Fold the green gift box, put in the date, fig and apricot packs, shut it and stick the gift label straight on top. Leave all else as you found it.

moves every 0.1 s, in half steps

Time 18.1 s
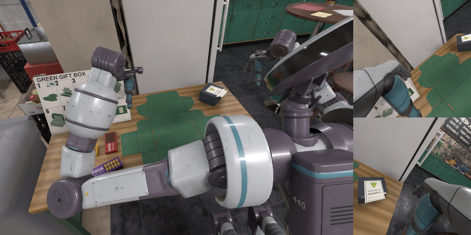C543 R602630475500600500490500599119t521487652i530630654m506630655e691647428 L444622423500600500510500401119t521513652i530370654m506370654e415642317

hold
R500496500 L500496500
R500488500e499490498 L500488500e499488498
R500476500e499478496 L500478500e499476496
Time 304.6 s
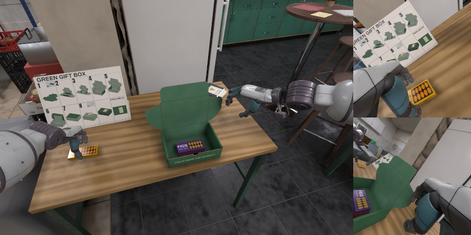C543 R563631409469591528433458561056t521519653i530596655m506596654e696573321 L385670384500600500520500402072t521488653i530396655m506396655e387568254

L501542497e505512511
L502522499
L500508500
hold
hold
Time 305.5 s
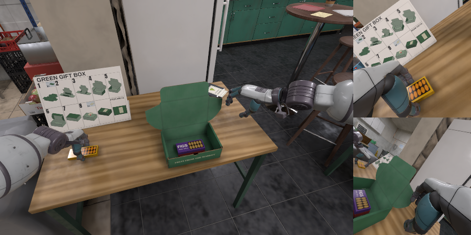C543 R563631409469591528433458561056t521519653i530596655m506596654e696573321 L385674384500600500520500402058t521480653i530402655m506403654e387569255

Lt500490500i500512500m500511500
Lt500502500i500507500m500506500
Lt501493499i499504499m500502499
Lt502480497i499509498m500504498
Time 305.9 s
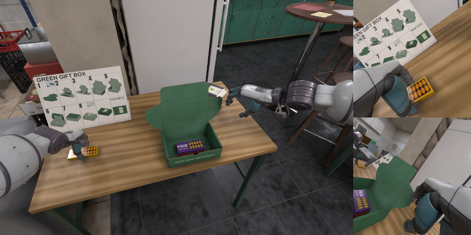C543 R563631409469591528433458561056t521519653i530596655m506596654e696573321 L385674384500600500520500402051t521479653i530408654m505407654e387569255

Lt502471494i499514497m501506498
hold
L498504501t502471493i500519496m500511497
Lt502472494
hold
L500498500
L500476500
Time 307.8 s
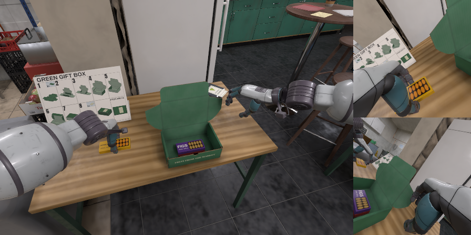C543 R563631409469591528433458561056t521519653i530596655m506596654e696573321 L433652377500600500521500402049t521477653i530408654m505407654e386565253

L611474490500498500500e512506540
L615478495
L618486500
L617494505497500499500
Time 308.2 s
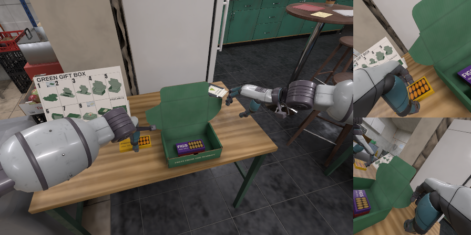C543 R563631409469591528433458561056t521519653i530596655m506596654e696573321 L456648376500600501522501403049t521477653i530408654m505407654e389568263

L613498510e538522578
L613500513e543520582
L612500516500500500500t501472494e549522583
L612502516e553526582
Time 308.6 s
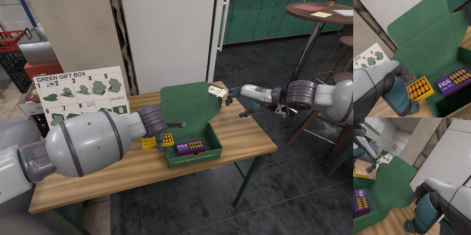C543 R563631409469591528433458561056t521519653i530596655m506596654e696573321 L480648378500600500523500403049t521477653i530408654m505407654e398573279

L612502519e562526584
L610502520500498500500e565524582
L606500520e567522578
L594502518e562520567
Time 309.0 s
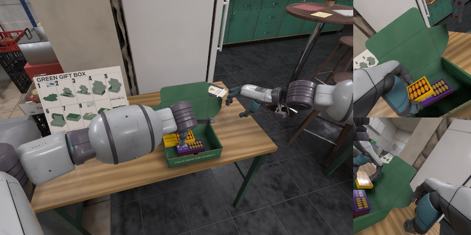C543 R563630409469591528433458561056t521519653i530596655m506596654e696573321 L502648383500600500524500403049t521477653i530408654m505407654e411578295

L577502513e553516553
L544500509
hold
hold
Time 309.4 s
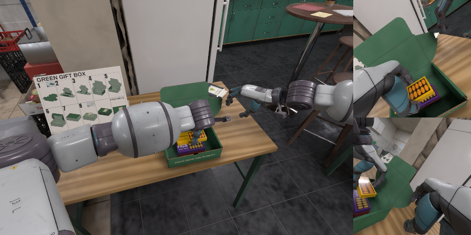C543 R563631409469591528433458561056t521519653i530596655m506596654e696573321 L513649385500600500524500403049t521477653i530408654m505407654e418580303

hold
hold
hold
L503498501
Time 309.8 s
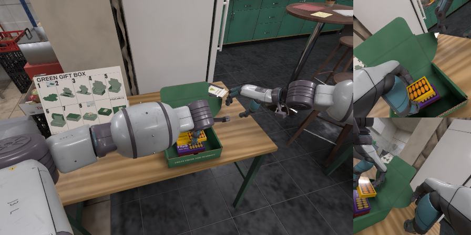C543 R563631409469591528433458561056t521519653i530596655m506596654e696573321 L513649384500600500524500403049t521477653i530408654m505407654e418580302

hold
hold
hold
L501524509
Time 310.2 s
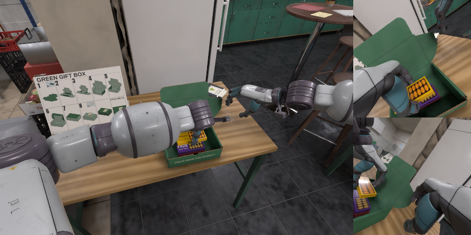C543 R563631409469591528433458561056t521519653i530596655m506596654e696573321 L513649385500600500524500403049t521477653i530408654m505407654e418580303

L501548519
L501568516e516530502
L500566510e512528499
L499554503e509524496
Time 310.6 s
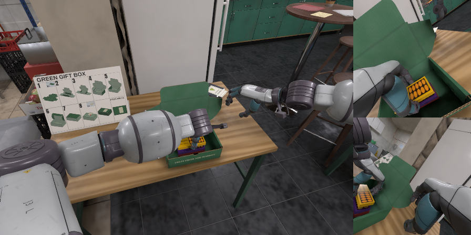C543 R563631409469591528433458561056t521519653i530596655m506596654e696573321 L513662388500600499524499403049t521477653i530408654m505407654e421585303

L500536500e507518496
L500514500
hold
hold
hold
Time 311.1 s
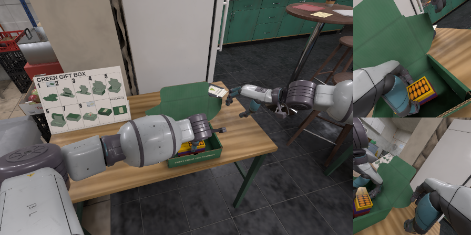C543 R563631409469591528433458561056t521519653i530596655m506596654e696573321 L513665388500600500524500403049t521477653i530408654m505407654e421588302

Rt500502500i500498500m500498500 Lt501478496i500513498m501508499
Rt500505500i500494500m500495500 L501500502t500493499i500505499m500503499
Rt500508500i500491500m500492500 L501502502t500501500i500499500m499500500
Rt500510500i500490500m500490500 Lm500499500
Rt500505500i500494500m500495500 Li500499500m500499500
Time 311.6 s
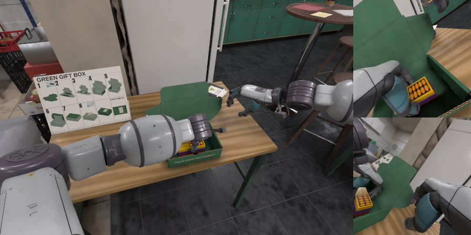C543 R563631409469591528433458561040t522527653i530587655m506588654e696573321 L513665388500600500524500403053t520479653i530407654m505406654e422588302

Rt500504500i500496500m500495500 Lt501500500i500499500m500499500
Rt500500499i500499500m499500500 Lt500502500i500497500m500497500
Rt500507499i500495499m500498500 Lt500507500i500493500m500493500
Rt500501500i500499500m500499500 Lt501510500i500491500m500491500
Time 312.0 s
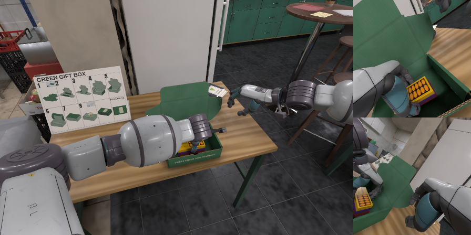C543 R563631409469591528433458561032t522531653i529583655m506585654e696573321 L513665388500600500524500403059t521482653i530403654m505402654e422588302

Rt500502500i500497500 Lt501506500m501494500
Rt501511497i500493498m500495498 Li500497500
Rt499500500i500501500m500499500
Rt499497501m500501501
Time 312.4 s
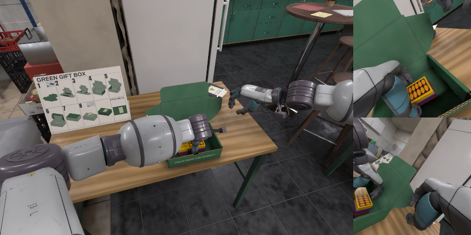C543 R563631409469591528433458561020t522539652i529578653m506581653e696573321 L513665388500600500524500403071t521488653i530397654m506396654e422588302

hold
R497496499m500501500 L501494502
R481474496498508497500 L501468502
R459450494495514496500 L500438500500502500500
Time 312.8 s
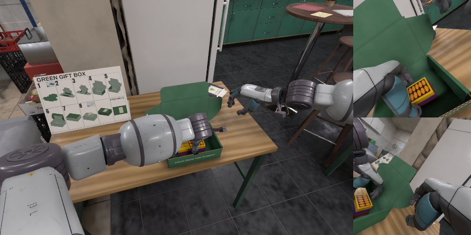C543 R562629409470591528434458563030t521533653i529583655m506583654e695573322 L513663388500600500524500403071t521488653i530397654m506396654e421587303

R443428490492520496500 L489424495503502501500e477460498
R437418489491524494500 L475432485506504501500e466460485
R436412490492526491500 L447448471514508503500e439468449
R434412492492526491500 L421464454521514503500e417476413
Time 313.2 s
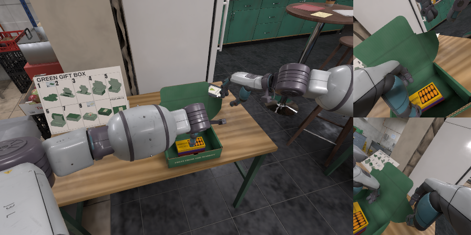C543 R551613407477594527444465575030t521533653i529583655m506583654e686576332 L508649385499600505520505402071t521488653i530397654m506396654e414580299

R430412492492526491500 L405476446526516502500e407480387
R425414495491526490500 L403478445528516503500e412482374
R415426509489524491500 L402478451528516503500e419480366
R406450525489522491500e369488588 L402484458528518503500e429482362
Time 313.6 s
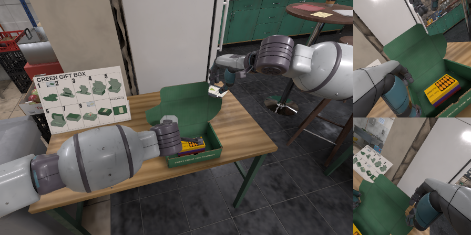C543 R536596406487596523456473586030t521533653i529583655m506583654e666576349 L489643376498597525509525404071t521488653i530397654m506396654e396575274

R404480543490518492500e368494577 L404496483530518501500e444490371
R403494553491516494500e374494561 L406504511533516499500e462498390
R417504552492512496500 L409516537535514498500e478512418
R433502543495508496500 L411522558537514497500e490526439
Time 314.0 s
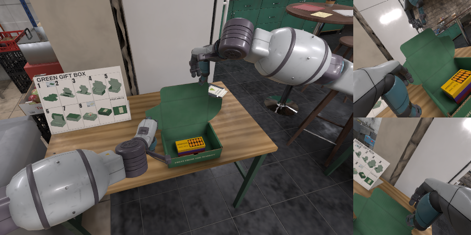C543 R517594415493598517465481592030t521533653i529583655m506583654e641575362 L470643377501589546498546411071t521488653i530397654m506396654e388575252

R462504526 L417524566535514495500
R485500510500502500500 L421524565534514496500
L429524555532512498500
R502500499 L441524545528510498500e520568477
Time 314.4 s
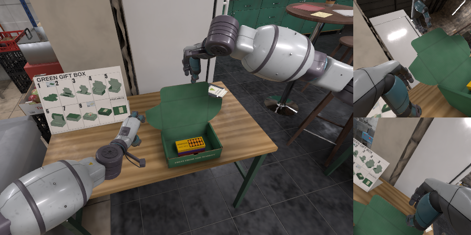C543 R512594418494599516467483593030t521533653i529583655m506583654e635574364 L454646391508576565491565425071t521488653i530396654m506396654e389585244

L463518527516506499500e515546487
L485510513
L497504502
hold
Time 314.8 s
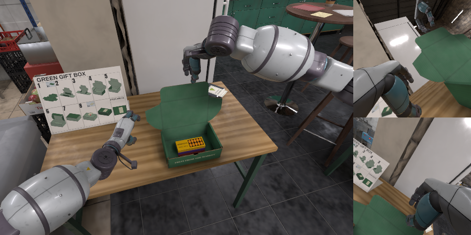C543 R512594418494599516467483593030t521533653i529583655m506583654e635574364 L449648395511571570489570430071t521488653i530397654m506396654e391590243

hold
hold
R501524497 Lt500502500i500497500m500497500
R502548496 Lt500506500i500494500m500494500
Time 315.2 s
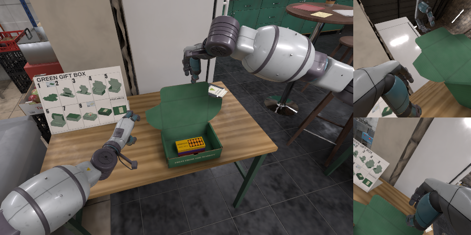C543 R512595418494598516467483593030t521533653i529583655m506583654e635575364 L449648395510571570489571430072t521488653i530396654m506396654e391590243

R502562496 Lt500509500i500491500m500491500
R502550496 Lt500511500i500490500m500490500
R501532494 Lt500511500i500489500m500489500
Lt500511500i500489500m500489500
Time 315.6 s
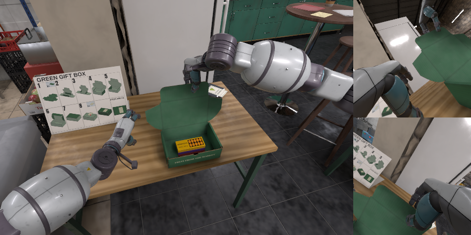C543 R513606417494599516467483593030t521533653i529583655m506583654e636581362 L449648395510571570489571430097t521501653i530383655m506383655e391590243

Lt500510500i500490500m500489500
Lt500509499m500490500
Li500495499
Lt500503499
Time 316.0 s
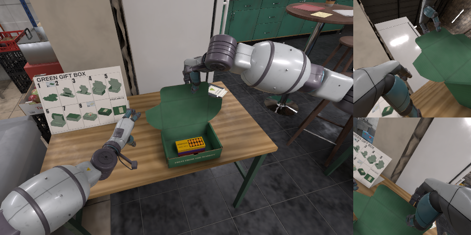C543 R513606417494599516467483593030t521533653i529583655m506583654e636581362 L449648395510571570489571430119t521512652i530372654m506370655e391590243

Rt500503500i500498500m500499500
R498500501t500506500i500495500m500495500
hold
Rt500505500i500495500m500495500
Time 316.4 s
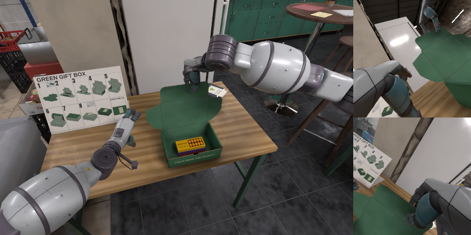C543 R513606417494599516467483593021t521537653i529579655m506579654e636581362 L449648395510571570489571430119t521514652i530370654m506370655e391590243

Rt500504500i500495500m500495500
Rt500504500i500495500m500495500
Rt500504500i500495500m500495500
Rt500505500i500495500m500495500
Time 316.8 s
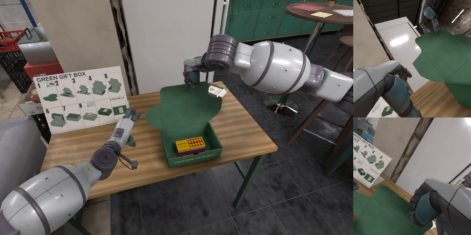C543 R513606417494599516467483593010t521542653i529573655m506573654e636581362 L449648395510571570489571430119t521514652i530370654m506370655e391590243

Rt500505500i500494500m500495500
Rt500505500i500494500m500495500
Rt500505500i500495500m500495500
Rt501505498i500496498m500499499
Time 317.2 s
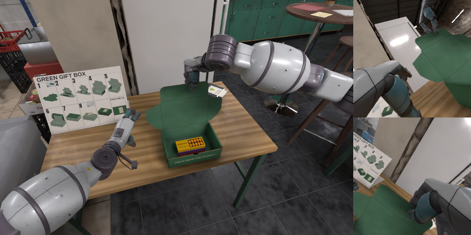C543 R513606417494599516467483593001t521546654i530568656m506567655e636581362 L449648395510571570489571430119t521514652i530370654m506370655e391590243

Rt502515494i500489495m500497498
Rt503525489i499483492m500494496
Rt503527489i499482492
Ri500481492m501493497
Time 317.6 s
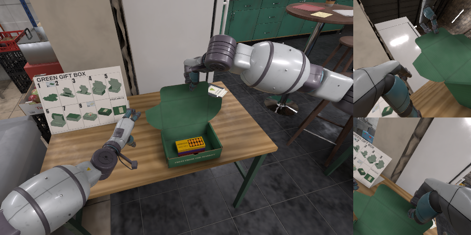C543 R513606417494599516467483593000t521549653i529567655m505566653e636581362 L449648395510571570489571430119t521514652i530370654m506370655e391590243

hold
Ri499481492
Rm500494497
hold
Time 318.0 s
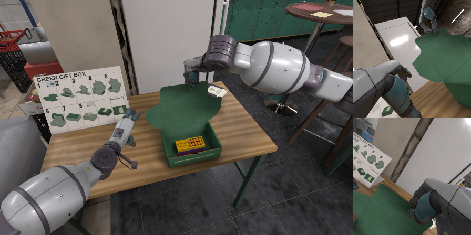C543 R512606417494599516467483593000t522549653i530567655m506566654e636581362 L449648395510571570489571430119t521514652i530370654m506370655e391590243

R501500497503500501500
R505498482512500504500e519504492
R509498467524500508500e535514484
R510500457534500511500e540526478
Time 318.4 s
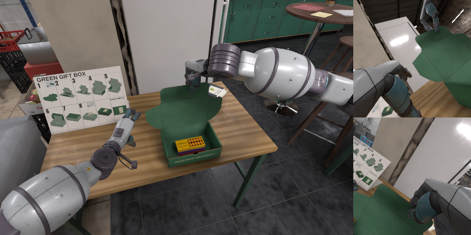C543 R513606413491596527468471590000t522549653i529567655m506566654e639582360 L449648395511571570490571430119t521514652i530370654m506370655e391590243

R511506456535500513500e540534473
R510510457535500513500e536538471
R510512462535500513500e534540468
R510516462535500513500e531544467
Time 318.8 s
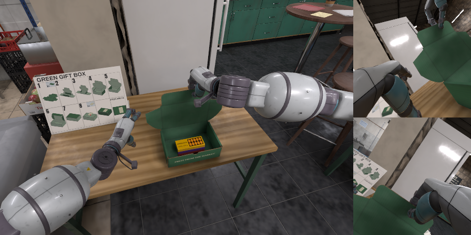C543 R515606406483585550472447580000t522549653i529567655m506566654e647589354 L449648395510571570489571430119t521514652i530370654m506370655e391590243

R510520464535500513500e527546465
R510526464537500511500e524548464
R509530467537500511500
R509536470535500513500
